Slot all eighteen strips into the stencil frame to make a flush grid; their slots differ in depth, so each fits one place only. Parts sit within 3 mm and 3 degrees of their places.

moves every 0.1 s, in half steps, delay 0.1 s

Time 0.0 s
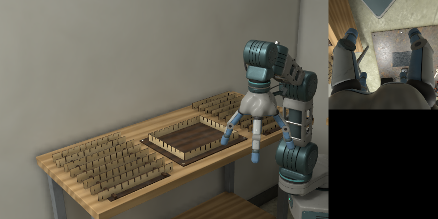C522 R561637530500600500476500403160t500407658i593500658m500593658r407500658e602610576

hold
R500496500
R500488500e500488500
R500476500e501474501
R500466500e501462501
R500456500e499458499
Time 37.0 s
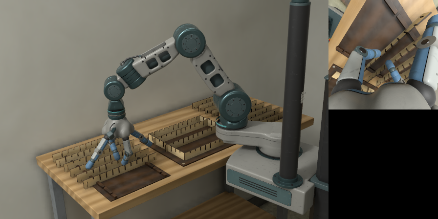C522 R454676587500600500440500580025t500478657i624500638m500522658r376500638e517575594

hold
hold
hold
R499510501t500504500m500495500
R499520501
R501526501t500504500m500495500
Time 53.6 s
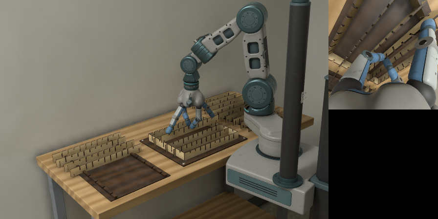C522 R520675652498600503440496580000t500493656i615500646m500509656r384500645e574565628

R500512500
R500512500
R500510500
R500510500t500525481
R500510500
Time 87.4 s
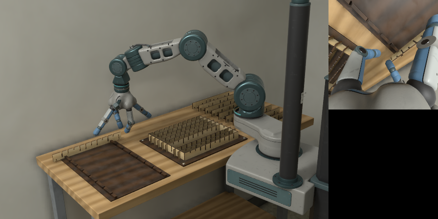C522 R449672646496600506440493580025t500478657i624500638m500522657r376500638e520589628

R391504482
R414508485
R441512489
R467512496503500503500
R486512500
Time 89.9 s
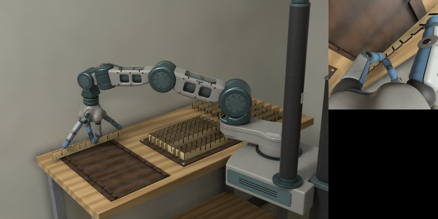C522 R422680641494599508440490579000t500492656i621500641m500509657r379500641e495612619

R508456500t500527479i493500505r507500505
R523468500i493500505r507500505
R554482505i493500505r507500505e555436527
R588494508499500499500e586414538
R617498507i493500505
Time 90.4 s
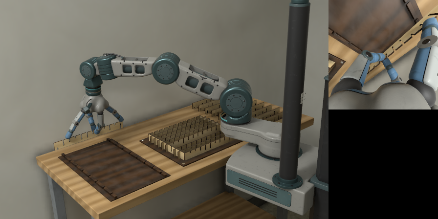C522 R427671642494599509440489579000t500493656i617500644m500508657r382500643e501602620

R634498504496500499500
R640498504i493500505r507500505
R641498505496500496500
R640500507
R640500507496500496500
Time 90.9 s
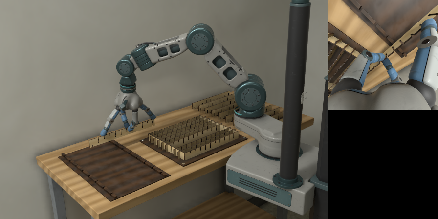C522 R462671643494600507440491579000t500493656i616500645m500508657r382500643e532580627

R640498507
R640498507
R640500507496500496500
R640500507
R634500507
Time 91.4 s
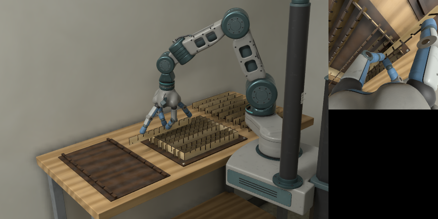C522 R499670644495600505440493580000t500493656i616500645m500508657r382500643e563569629

R626500507497500497500
R605500505
R579502505499500496500
R548504503499500496500
R524508501
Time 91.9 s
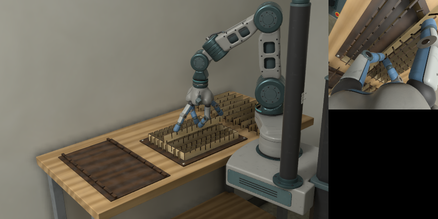C522 R529671646496600504440495580000t500493656i616500645m500508657r382500643e589565627

R508510500
R501510501
R499508501
hold
R500502500
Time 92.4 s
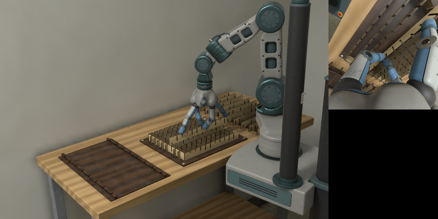C522 R532673646498600503440496580000t500493656i616500645m500508657r382500643e589565627

hold
hold
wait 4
R501502499501500501500
R501506499504500504500
R503508500506500506500
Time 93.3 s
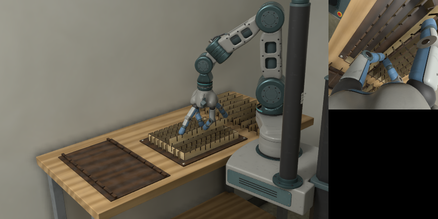C522 R533674646497600504440495580000t500493656i616500645m500508657r382500643e589565627

R503510500
R500510500t500527480m500459462
R500512500e497504506
R500512500
R501510499
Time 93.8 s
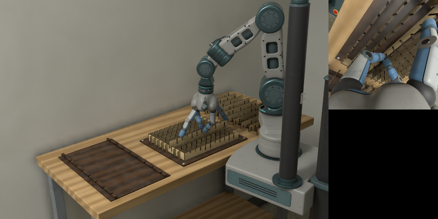C522 R533677646495600506440492580000t500493656i616500645m500508657r382500643e590565627

R499512499
R500512500
R500510500
R500510500
R500512500
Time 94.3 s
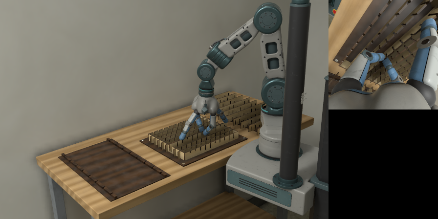C522 R533680646495600506440492579000t500493656i616500645m500508657r382500643e587566628

R500512500
R500510500
R500508500
R500506500
hold
hold
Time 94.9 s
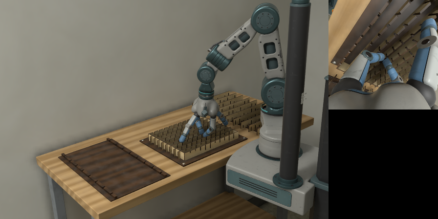C522 R533682646495600506440492580000t500493656i616500645m500508657r382500643e585566628

Rt500514491i496500503m500476483r503500503
R500502500t500501500i499500500m500501500r499500500
R500500500t500498500i499500500m500502500r501500500
R501496499t500496500i500500501m500504500r502500501
R501490499t500488500m500510500r501500500
R501480499t500485501i505500496m500513500r497500497
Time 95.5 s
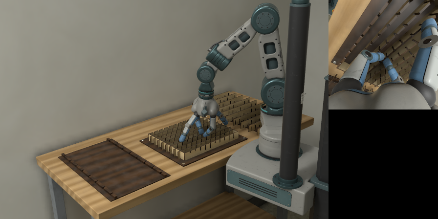C522 R533682646495600506440492580001t500491656i616500644m500511657r381500642e586566628

R504468501t500485501i506500495m500509500r495500497
R511462503t500487502i506500495r495500497
R535466513t500497501m500501500r497500498
R562474522499500499500t500503500i502500498
R592486532t500505500
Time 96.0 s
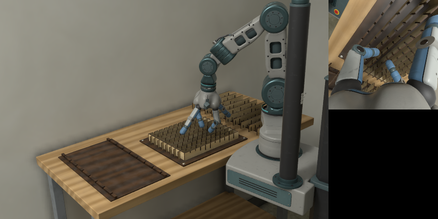C522 R536674647495600506440492579031t500473657i622500640m500522657r377500639e595565626

R612496538497500497500i501500499
R622500542497500497500i501500499
R623500543496500496500
R625500542e554498472
R625500542499502496500e547498476
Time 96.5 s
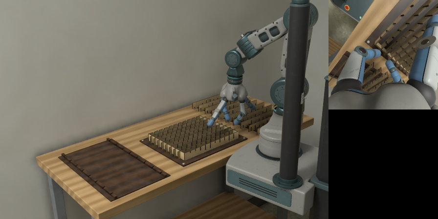C522 R566672657496600503439495579026t500478657i624500639m500522657r376500638e614565618

R630502542499502496500
R626500543497500497500
R615500543497500497500
R608502536
R584508527499502496500
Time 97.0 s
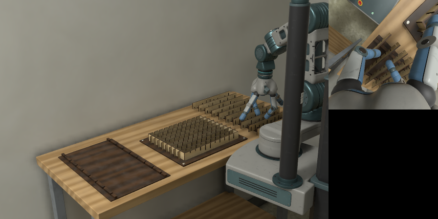C522 R598672668498600501439498579026t500478657i624500638m500522657r376500638e623565613

R558510521
R530512513
R513514504
R503512500
R500508503
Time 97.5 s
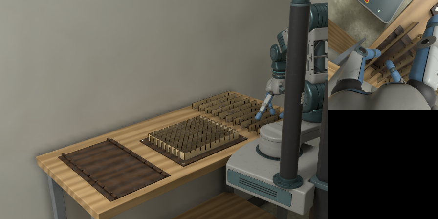C522 R613675672500600500440500580026t500478657i624500638m500522657r376500638e625566616

hold
R500502500
hold
hold
R500510500t500505500m500496500
R500520500
